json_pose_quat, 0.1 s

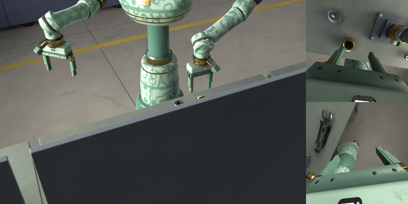R 379 -276 1091, 0 0 -100, 0 -100 0, 110. L 168 251 990, 0 -1 -100, 69 -72 1, 73. Base. Camera 1418 590 1927, -72 -32 -62, -38 92 -4
{"right": {"position": [0.379, -0.276, 1.091], "rotation": [0.000, -1.000, 0.000, 0.000], "gripper": 0.110}, "left": {"position": [0.168, 0.251, 0.990], "rotation": [0.003, 0.927, 0.375, 0.001], "gripper": 0.073}, "base": [0.000, 0.000, 0.000]}

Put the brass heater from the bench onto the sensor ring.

{"left": {"position": [0.136, 0.260, 0.959]}}
